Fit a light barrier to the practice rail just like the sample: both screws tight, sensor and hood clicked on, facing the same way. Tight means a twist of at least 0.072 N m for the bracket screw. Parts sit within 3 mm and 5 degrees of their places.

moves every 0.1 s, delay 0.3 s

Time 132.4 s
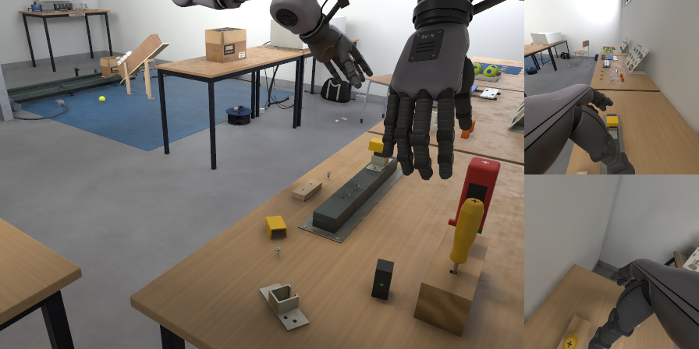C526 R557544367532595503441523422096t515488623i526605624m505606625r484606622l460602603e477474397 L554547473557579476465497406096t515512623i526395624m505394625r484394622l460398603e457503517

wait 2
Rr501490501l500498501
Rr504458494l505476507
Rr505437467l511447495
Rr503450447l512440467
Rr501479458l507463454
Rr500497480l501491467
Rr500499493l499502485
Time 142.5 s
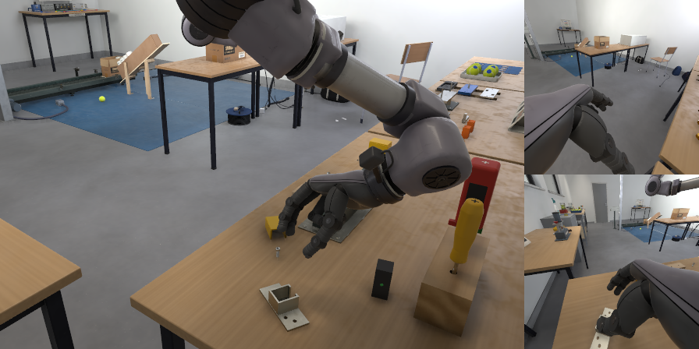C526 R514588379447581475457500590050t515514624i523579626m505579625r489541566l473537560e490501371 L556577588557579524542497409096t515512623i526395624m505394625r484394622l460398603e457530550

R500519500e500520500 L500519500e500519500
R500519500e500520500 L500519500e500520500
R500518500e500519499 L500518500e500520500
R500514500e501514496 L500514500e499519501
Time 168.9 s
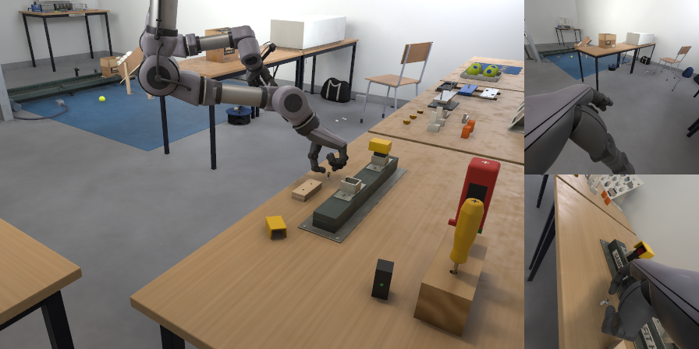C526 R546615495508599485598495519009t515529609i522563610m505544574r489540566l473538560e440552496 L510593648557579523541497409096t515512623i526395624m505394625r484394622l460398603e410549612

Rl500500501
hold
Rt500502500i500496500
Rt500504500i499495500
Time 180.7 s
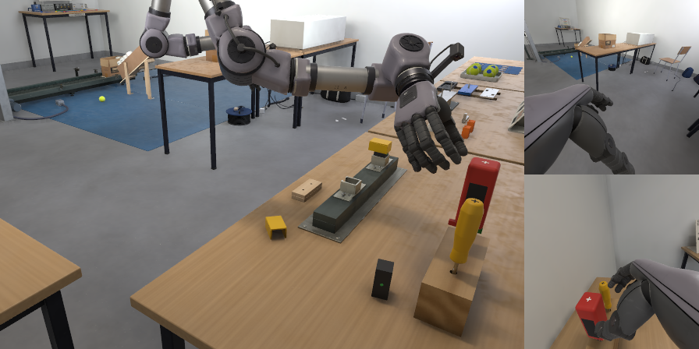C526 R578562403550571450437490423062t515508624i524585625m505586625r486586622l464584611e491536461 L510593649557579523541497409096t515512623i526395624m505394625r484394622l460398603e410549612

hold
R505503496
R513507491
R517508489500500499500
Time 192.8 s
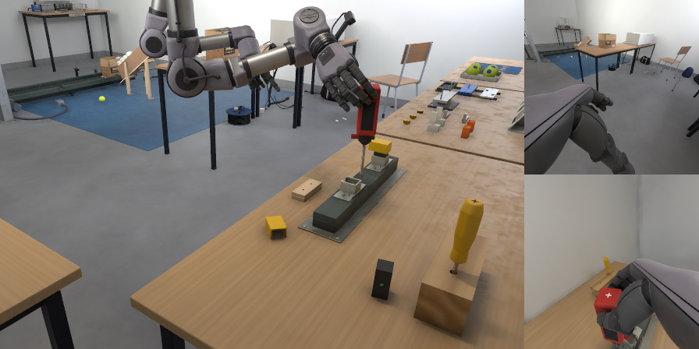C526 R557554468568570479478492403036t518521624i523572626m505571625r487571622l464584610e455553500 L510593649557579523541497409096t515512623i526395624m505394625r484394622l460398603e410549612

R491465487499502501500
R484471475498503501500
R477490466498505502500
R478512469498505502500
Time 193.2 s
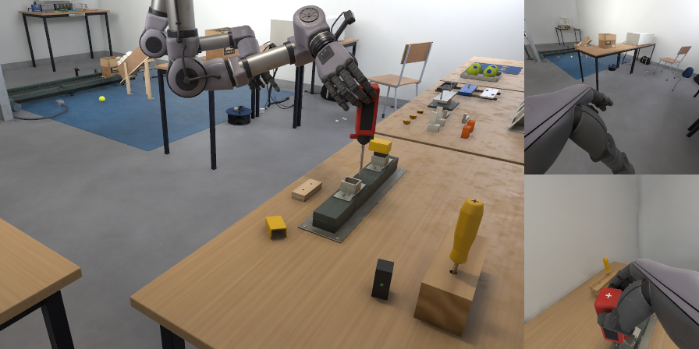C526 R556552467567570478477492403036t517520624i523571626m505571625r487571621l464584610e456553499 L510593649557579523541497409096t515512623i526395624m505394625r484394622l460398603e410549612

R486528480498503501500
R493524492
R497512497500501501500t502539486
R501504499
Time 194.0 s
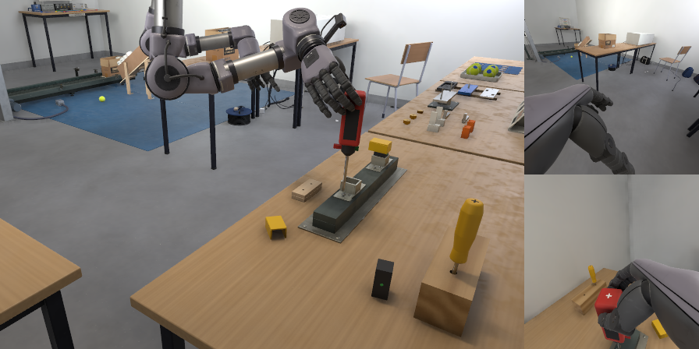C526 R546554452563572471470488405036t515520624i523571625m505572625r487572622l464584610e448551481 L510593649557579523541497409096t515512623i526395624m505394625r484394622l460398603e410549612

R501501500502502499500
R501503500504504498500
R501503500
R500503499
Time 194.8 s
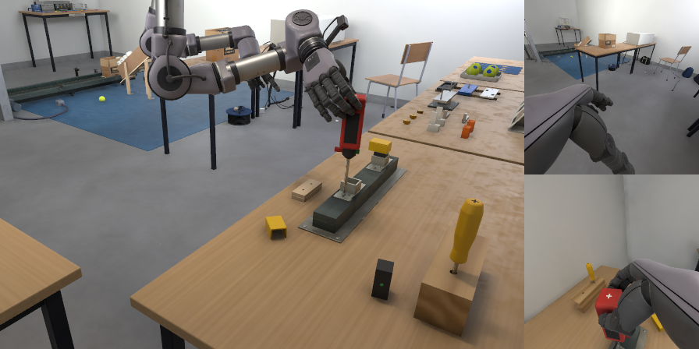C526 R547556452564571471467492406036t515520624i523571625m505572625r487572622l464584610e448551481 L510593649557579523541497409096t515512623i526395624m505394625r484394622l460398603e410549612

R499505500
hold
hold
hold
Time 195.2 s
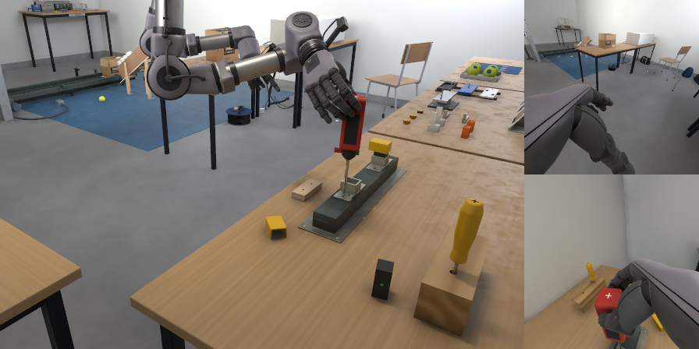C526 R547556452564571471467491406036t515520624i523571625m505572625r487572621l464584610e448551481 L510593648557579523541497409096t515512623i526395624m505394625r484394622l460398603e410549612

hold
hold
hold
hold
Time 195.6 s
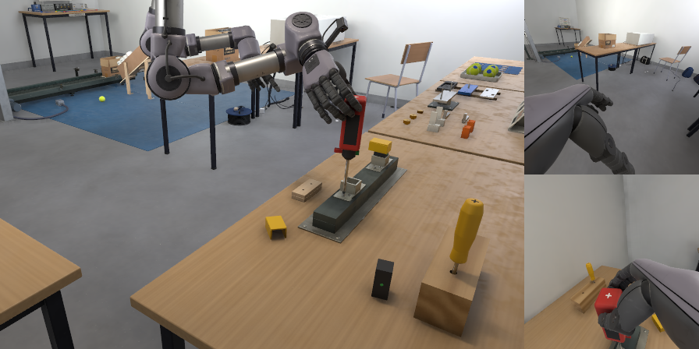C526 R547556452564571471467491406036t516520624i523571625m505572625r487572621l464584610e448551481 L510594648557579523541497409096t515512623i526395624m505394625r484394622l460398603e410549612

hold
hold
hold
hold
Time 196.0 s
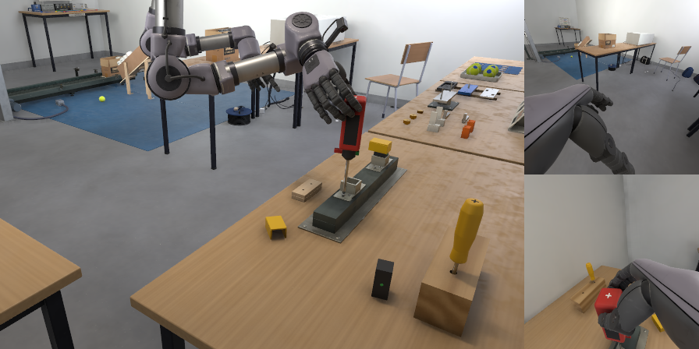C526 R547557452564571471467491406036t516520624i523571625m505572625r487572621l464584610e448551481 L510594648557579523541497409096t515512623i526395624m505394625r484394622l460398603e410549612

hold
hold
hold
R500504500
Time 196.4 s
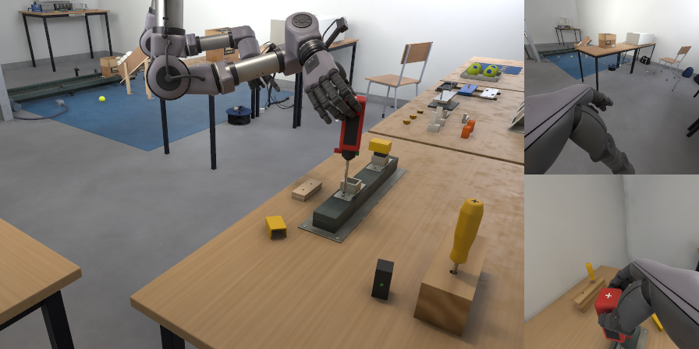C526 R547557452564571471467491406036t516520624i523571625m505572625r487572621l464584610e448551481 L510593648557579523541497409096t515512623i526395624m505394625r484394622l460398603e410549612

hold
hold
R499504501
hold
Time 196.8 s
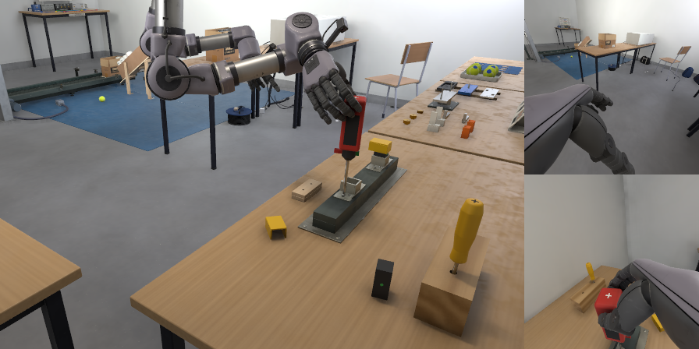C526 R547557452564571471467491406036t516520624i523571625m505572625r487572621l464584610e448551481 L510593648557579523541497409096t515512623i526395624m505394625r484394622l460398603e410549612

hold
hold
hold
hold
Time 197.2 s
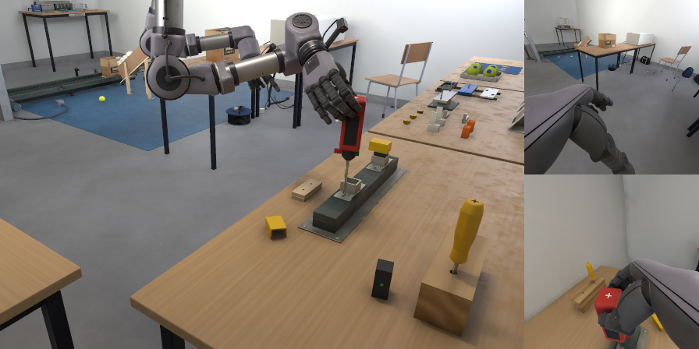C526 R547557452564571471467491406036t516520624i523571625m505572625r487572621l464584610e448551481 L510593648557579523541497409096t515512623i526395624m505394625r484394622l460398603e410549612

hold
R500504500
hold
hold
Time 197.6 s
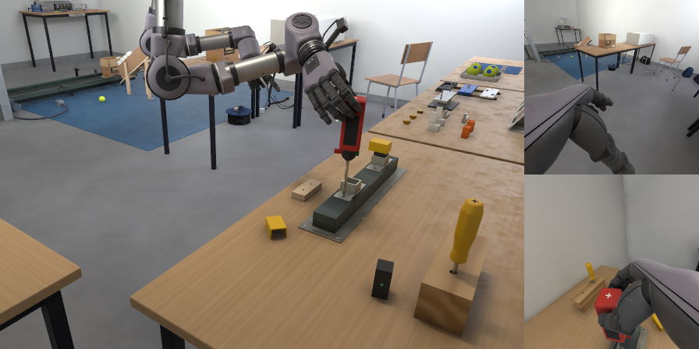C526 R547557452564571471467491406036t516520624i523571625m505572625r487572621l464584610e448551481 L510593648557579523541497409096t515512623i526395624m505394625r484394622l460398603e410549612

R499504501
hold
hold
hold
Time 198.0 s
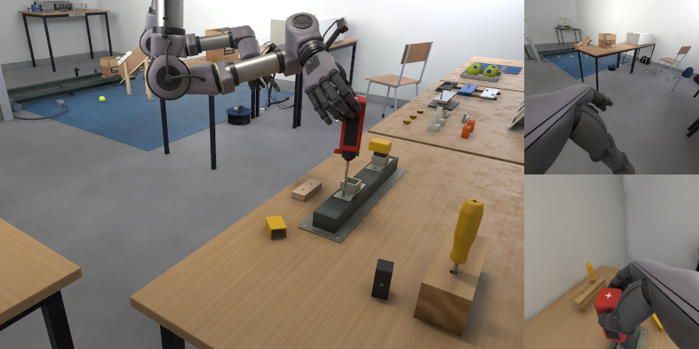C526 R547557451564571471467491406036t516520624i523571625m505572625r487572621l464584610e448551481 L510593648557579523541497409096t515512623i526395624m505394625r484394622l460398603e410549612

hold
hold
hold
R499504500
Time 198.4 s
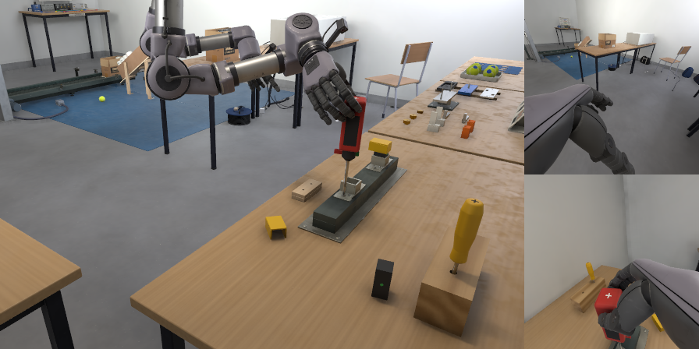C526 R547557452564571471467491406036t516520624i523571625m505572625r487572621l464584610e448551481 L510593648557579523541497409096t515512623i526395624m505394625r484394622l460398603e410549612

hold
hold
R500504501t502538486r500496500
hold
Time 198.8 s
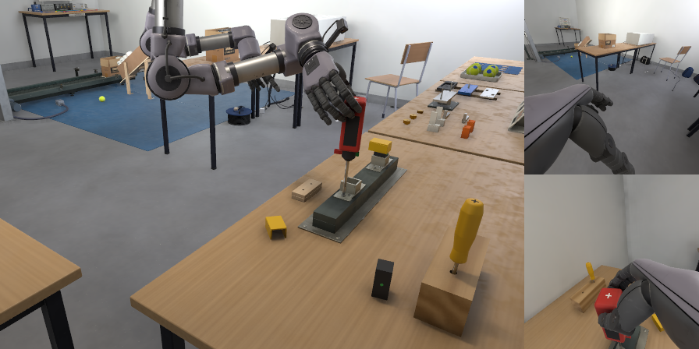C526 R547557452564571471467491406036t516520624i523571625m505572625r487572621l464584610e448551481 L510593648557579523541497409096t515512623i526395624m505394625r484394622l460398603e410549612

hold
hold
R499504500
hold
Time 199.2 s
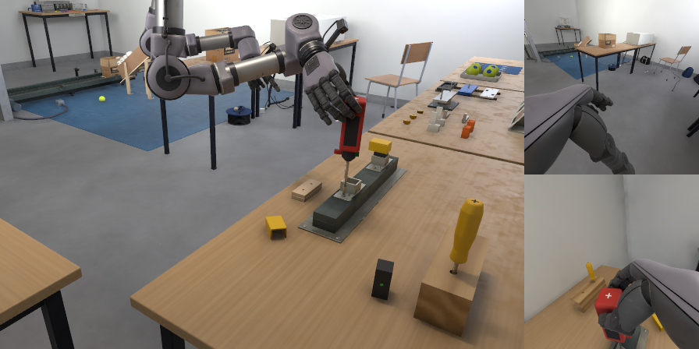C526 R547557452564571471467491406036t515520624i523571625m505572625r487572622l464584610e448551481 L510593648557579523541497409096t515512623i526395624m505394625r484394622l460398603e410549612

hold
hold
hold
Ri499479493r500495499
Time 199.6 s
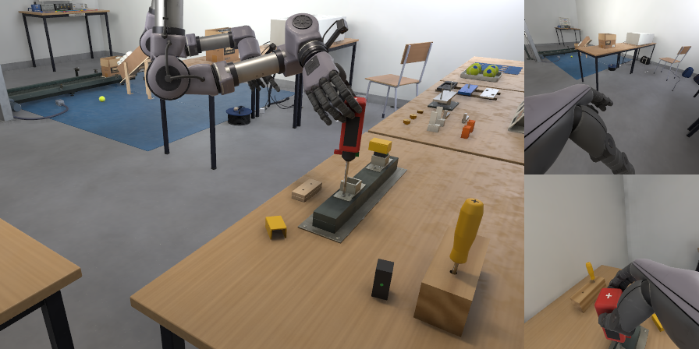C526 R547557452564571471467491406036t515520624i523571625m505572625r487572622l464584610e448551481 L510593648557579523541497409096t515512623i526395624m505394625r484394622l460398603e410549612

hold
R499505500
hold
hold
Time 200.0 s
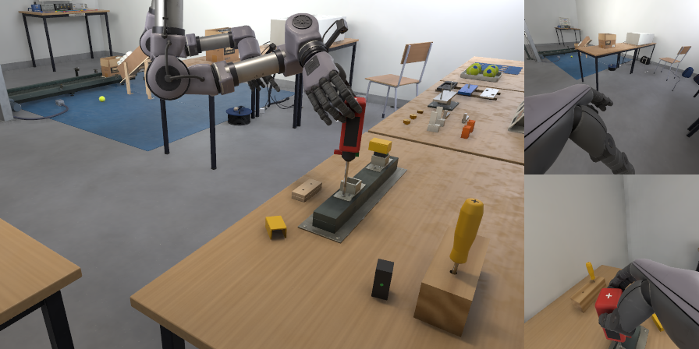C526 R547557452564571471467492406036t514520624i523571625m505572625r487572622l464584610e448551481 L510593648557579523541497409096t515512623i526395624m505394625r484394622l460398603e410549612

hold
Rt507537487m500485494r500493498
hold
hold
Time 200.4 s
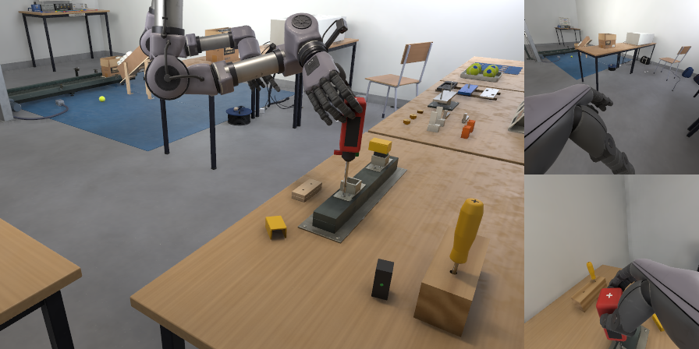C526 R547557452565571472468492406036t512521624i523572625m505573626r487574622l464584610e447551481 L510593648557579523541497409096t515512623i526395624m505394625r484394622l460398603e410549612

R498504500499499501500t509536488r500493498
R498502499499496501500
R498501499499495501500
R499500499500496501500t508537487r499494499
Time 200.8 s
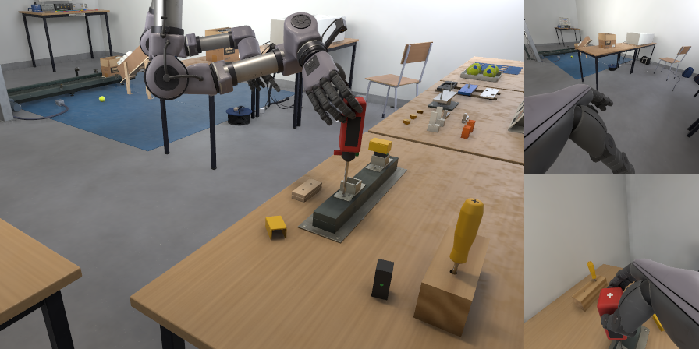C526 R547557452565571473469493405036t511522623i523572625m505574626r487575622l464584610e447551480 L510593648557579523541497409096t515512623i526395624m505394625r484394622l460398603e410549612

R500499500500497500500
R500498500499498500500
R500494500
R500490500
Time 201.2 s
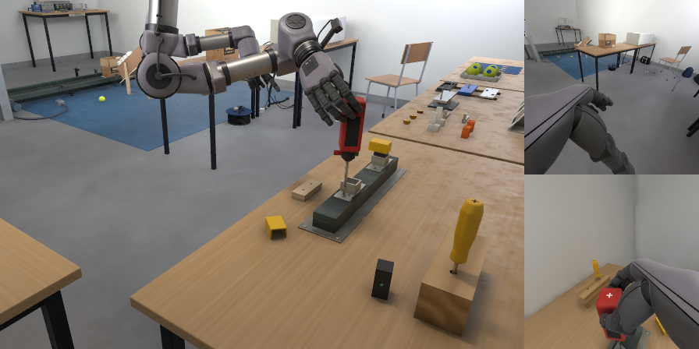C526 R547557452566572479478492403036t514521624i523572625m505573625r487574621l464584610e444549476 L510593649557579523541497409096t515512623i526395624m505394625r484394622l460398603e410549612

R500489500
R500495499500501500500
hold
hold
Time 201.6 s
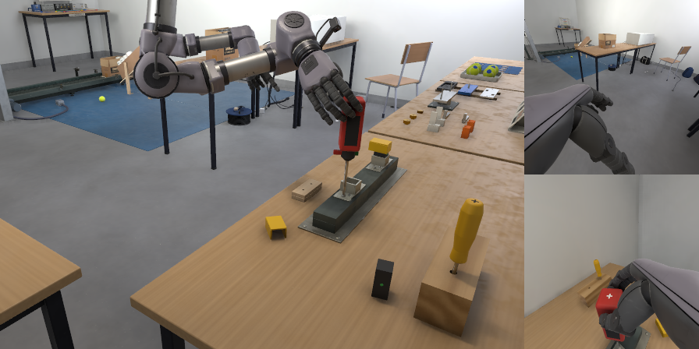C526 R547556452567572480480492402036t515521624i523571625m505572625r487573621l464584610e443549475 L510593649557579523541497409096t515512623i526395624m505394625r484394622l460398603e410549612

R500489500
R500480500
R500484500
hold
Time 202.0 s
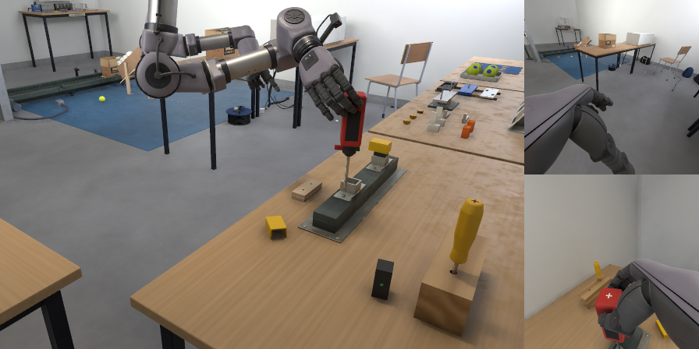C526 R546554452567572479479492403036t516520624i523571625m505572625r487572621l464584610e444549475 L510593649557579523541497409096t515512623i526395624m505394625r484394622l460398603e410549612

hold
hold
B500499500
B499492500
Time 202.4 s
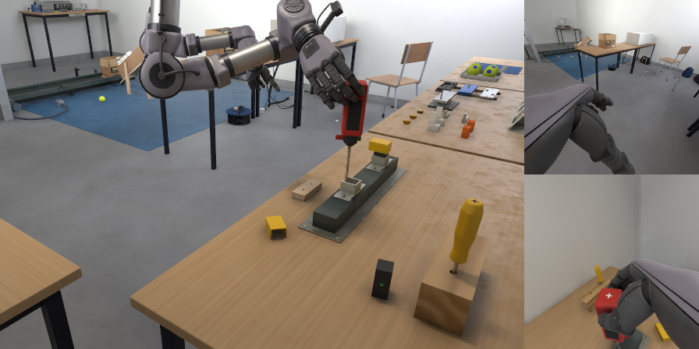C526 R546549452567572479479492403036t516520624i523571625m505572625r487572621l464584610e446549474 L510593649557579523541497409096t515512623i526395624m505394625r484394622l460398603e410549612

B496479500
B493464501
B490452501
B489445501
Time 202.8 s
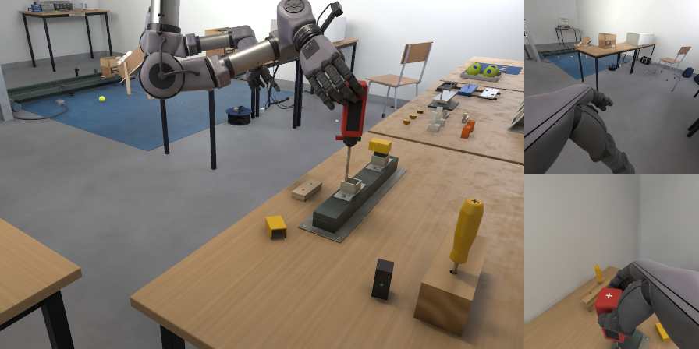C526 R546549451567572480479492403036t516520624i523571625m505572625r487572621l464584610e446549473 L510593648557579523541497409096t515512623i526395624m505394625r484394622l460398603e410549611

B489444500
B490447500
B491454501
B493465501
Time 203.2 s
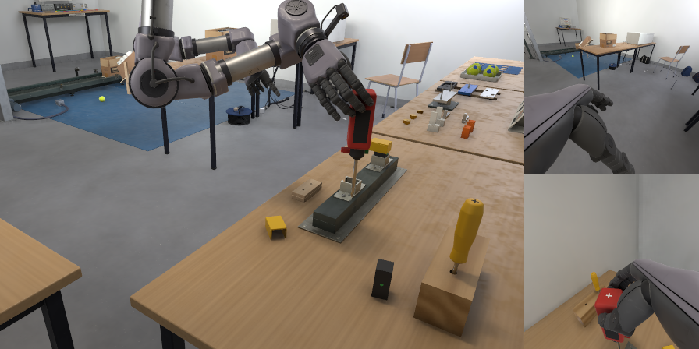C526 R546549431567572480479492403036t516520624i523571625m505572625r487572621l464584610e446549453 L509593628557579523541497409096t515512623i526395624m505394625r484394622l460398603e410549591

R500500502 B495479500
hold
hold
hold
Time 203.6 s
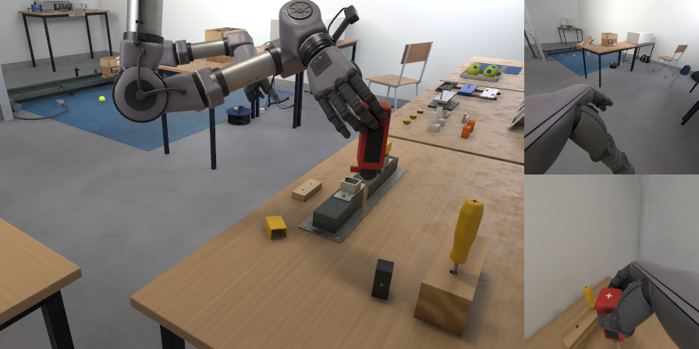C526 R546549410567572480479491403036t516520624i523571625m505572625r487572621l464584610e446549432 L509594606557579523541496409096t515512623i526395624m505394625r484394622l460398603e409549570

hold
Rt503538487i499479494m500487496r499497500
Ri499479494r499497500
Ri499479494r499496500
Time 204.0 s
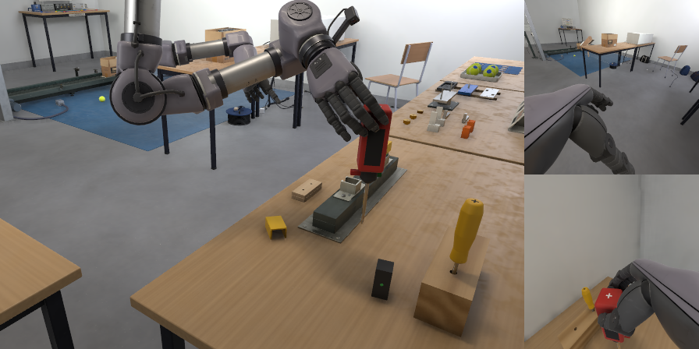C526 R546549409567572480479492403036t516520624i523571625m505572625r487572621l464584610e445549431 L509593606557579523541497409096t515512623i526395624m505394625r484394622l460398603e409549569

Rm500487495r499495499
hold
hold
R518494495500506500500
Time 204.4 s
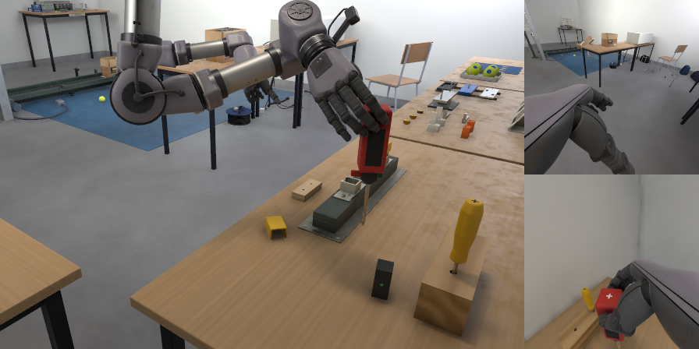C526 R546549409567572480479492403036t514520624i523571625m505572625r487572622l464584610e446549431 L509593605557579523541497409096t515512623i526395624m505394625r484394622l460398603e409549569

R535489490500511500500
R544486489500513500500t506539486r499496499
R544488488500514501500r499496499
R542491489500514501500r499496499
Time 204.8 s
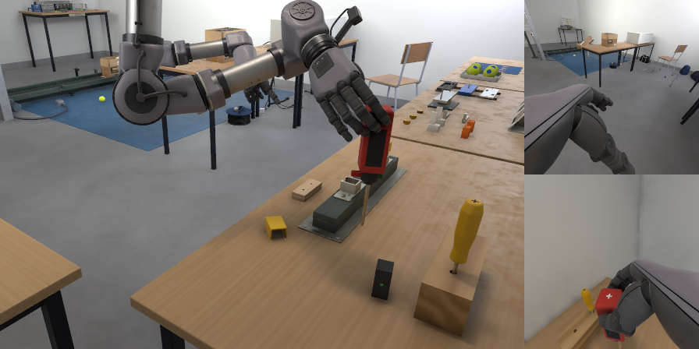C526 R548549408566572477476492403036t514520624i523571625m505572625r487572621l464584610e450550431 L508594605557579523541497409096t515512623i526395624m505394625r484394622l460398603e409549568

R543492489500514500500r499496500
R544494488500514500500r499496500
R542498488499513500500r499496499
R533509491499510500500r499495499
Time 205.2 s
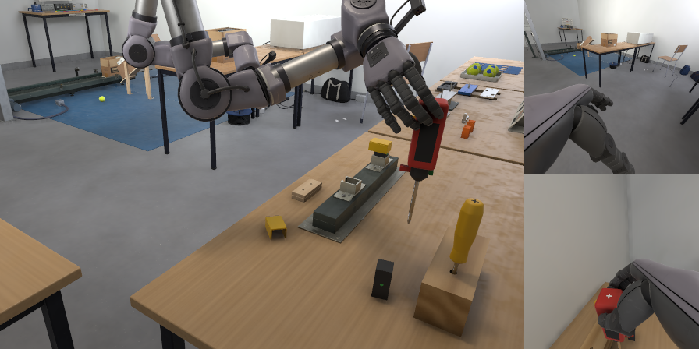C526 R567544402559572465457491410036t515520624i523571625m505572625r487572621l464584610e477548436 L508593605557579523541497409096t515512623i526395624m505394625r484394622l460398603e409549568

R523518494500507500500r499496499
R511514497500504500500
hold
hold
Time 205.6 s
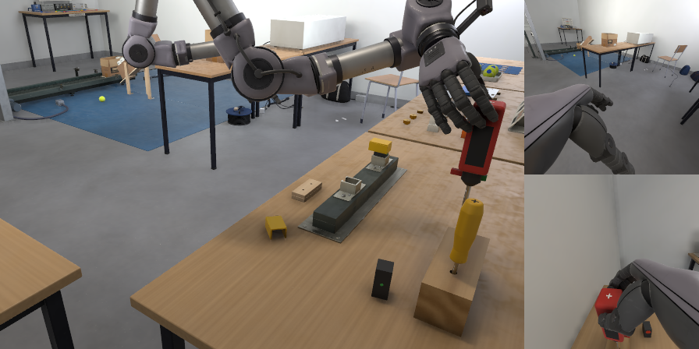C526 R585544397551572454441491420036t516520624i523571625m505572625r487572621l464584610e499539442 L509593605557579523541497409096t515512623i526395624m505394625r484394622l460398603e409549568

hold
hold
R500503501i499479494r499496499
R500507501501500500500t504539486i499479494r499496499
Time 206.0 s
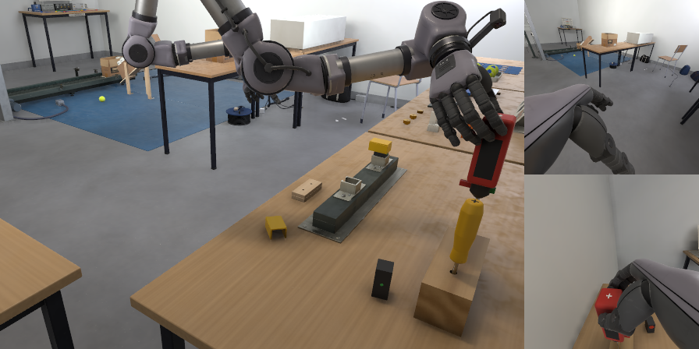C526 R587548396549572452438491422036t516520624i523571625m505572625r487572621l464584610e502538443 L509593605557579523541497409096t515512623i526395624m505394625r484394622l460398603e409549568

R500509500i499479494r499496499
R500507500i499479494r499496500
R500505500i499479494r499496500
R500504500i499479494r499496499
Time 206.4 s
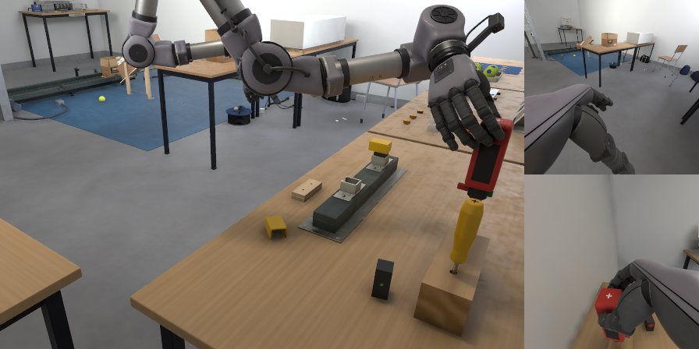C526 R587550396549573452438491422036t515520624i523571625m505572625r487572621l464584610e502538443 L509593605557579523541497409096t515512623i526395624m505394625r484394622l460398603e409549568

Ri499479494r499495499
Ri499479494r499495499
Ri499479494r499496499
Ri499479494r499496499
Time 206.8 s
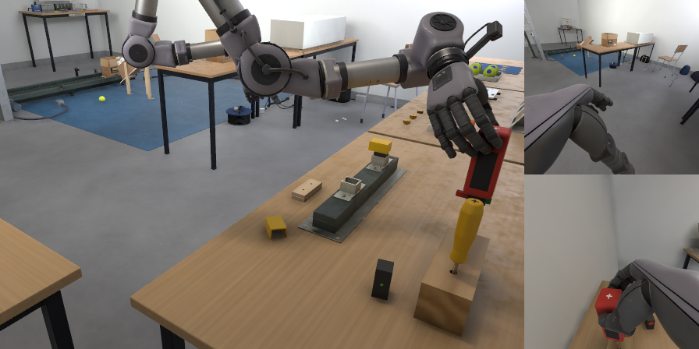C526 R587553396549573452438491422036t515520624i523571625m505572625r487572621l464584610e501538443 L509593605557579523541497409096t515512623i526395624m505394625r484394622l460398603e409549568

Ri499479494r499496499
Ri499479494r499496499
Ri499479494r499496500
Ri499479494r499496500
Ri499479494r499496499
Ri499479494r499495499
Ri499479494r499495499
Ri499479494r499496499
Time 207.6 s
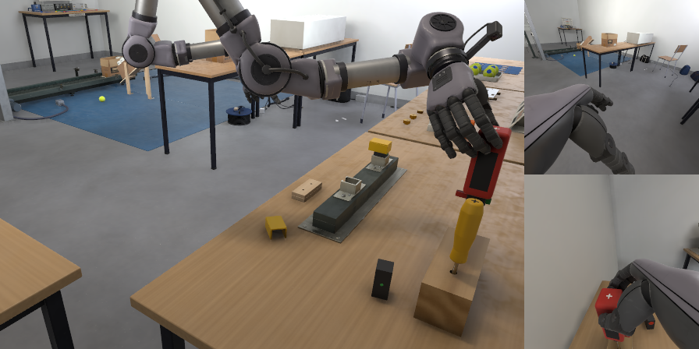C526 R587553396549573452438492422036t515520624i523571625m505572625r487572622l464584610e501538443 L509593605557579523541497409096t515512623i526395624m505394625r484394622l460398603e409549568

R500506500i499479494r499496499
R500519501i499479494r499496499
R500527501i499479494r499496499
R500526500i499479494r499496500
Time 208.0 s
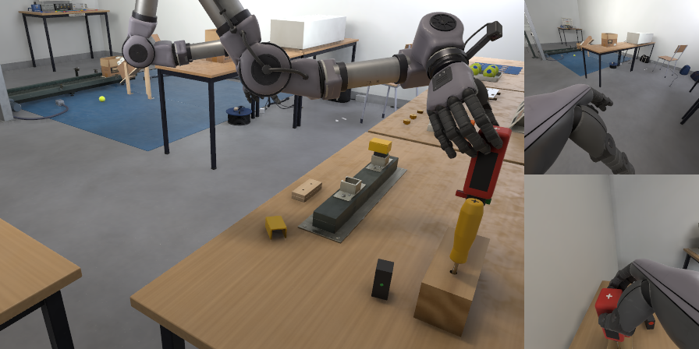C526 R587553396550573452438492422036t515520624i523571625m505572625r487572621l464584610e501538443 L509593605557579523541497409096t515512623i526395624m505394625r484394622l460398603e409549568

R500519500i499479494r499496500
R500512500i499479494r499496499
R500506500t502520495i500489497m500494498r499498499
R500503500t501500500i500499500m500499500r500500499
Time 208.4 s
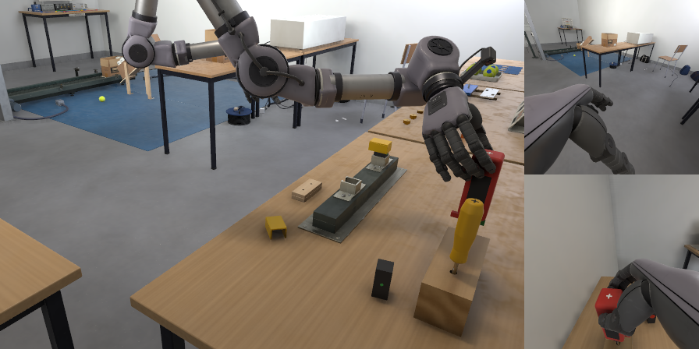C526 R587564396549573452438491422036t515520624i523571625m505572625r487572622l464584610e500539444 L509593605557579523541497409096t515512623i526395624m505394625r484394622l460398603e409549568

Rt500499500i500501500m500501500r500501500l500501500
hold
Rt500501500i500501500m500501500r500502500
Rt500500499i500501500m500501500r500502500
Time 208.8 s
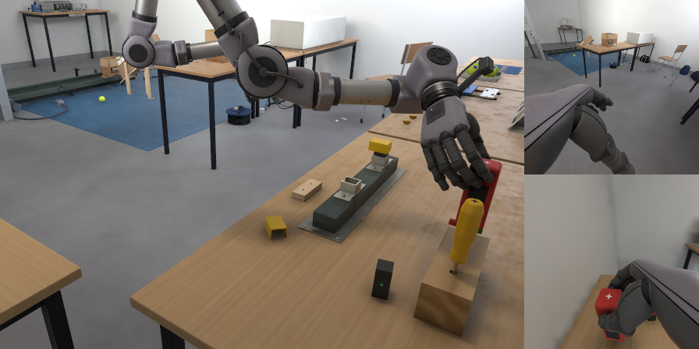C526 R587567396550573452438491422039t515518624i523572625m505572625r487572621l464584610e499539445 L509593605557579523541497409096t515512623i526395624m505394625r484394622l460398603e409549568

R497498502t500496500i500505500m500505500r500505500l499503500
R493494505t500493500i501508500m500508500r499508500l499506498
R484487511t500493500i501508500m500508500r499508500l498508498
R473477518t500497500r500504500
R474479517m500501500l500502500
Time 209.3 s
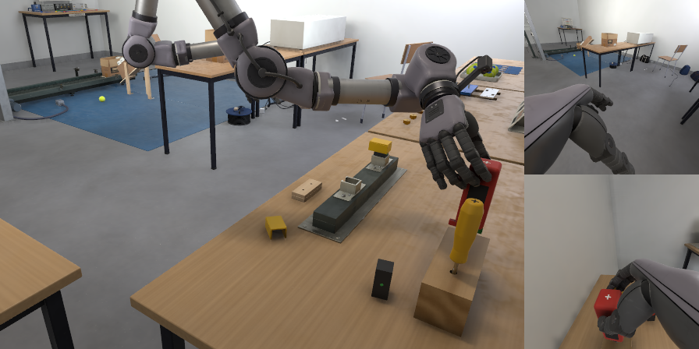C526 R586566397549573452438491422046t515515624i523576625m505576625r487577621l464587610e499540445 L509593605557579523541497409096t515512623i526395624m505394625r484394622l460398603e409549568

R486489508l500501500
Rl500499500
Rl500499500
Rl500498501
